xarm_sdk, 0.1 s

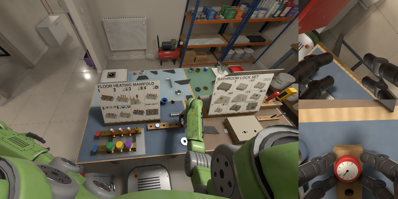R 423 -302 49, 0 0 -100, -100 2 0, 31, tips 19 -23 146, 18 24 147, -18 24 146, -18 -24 147. L 297 559 204, 0 0 -100, 72 69 0, 40, tips 18 28 147, 18 -28 146, -18 -28 146, -18 28 147. Base. Head -6 54. Camera 104 -6 844, 58 -6 -81, -10 -100 0
right.set_servo_cartesian([423.2, -301.8, 48.7, -179.8, 0.0, -91.0])
right.set_gripper_position(211)
right.move_thumb(18.8, -23.4, 146.3)
right.move_index(18.4, 23.9, 146.5)
right.move_middle(-18.4, 24.3, 146.3)
right.move_ring(-18.4, -24.0, 146.7)
left.set_servo_cartesian([296.8, 558.6, 203.9, 179.9, -0.1, 134.0])
left.set_gripper_position(269)
left.move_thumb(18.4, 27.6, 146.7)
left.move_index(18.4, -28.3, 146.5)
left.move_middle(-18.4, -27.6, 146.3)
left.move_ring(-18.4, 28.0, 146.8)
base.move(0.0, 0.0, 0.0)
head.move(-5.7, 54.4)

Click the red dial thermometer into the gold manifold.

right.set_servo_cartesian([423.3, -301.9, 48.7, -179.8, -0.1, -91.1])
right.set_gripper_position(205)
right.move_thumb(18.8, -21.4, 146.3)
right.move_index(18.4, 21.5, 146.5)
right.move_middle(-18.4, 22.2, 146.3)
right.move_ring(-18.4, -21.4, 146.7)
left.set_servo_cartesian([297.0, 558.5, 203.9, 179.9, -0.1, 134.0])
left.set_gripper_position(271)
left.move_thumb(18.4, 27.5, 146.9)
left.move_ring(-18.4, 28.4, 146.7)
base.move(0.0, -0.1, 0.0)
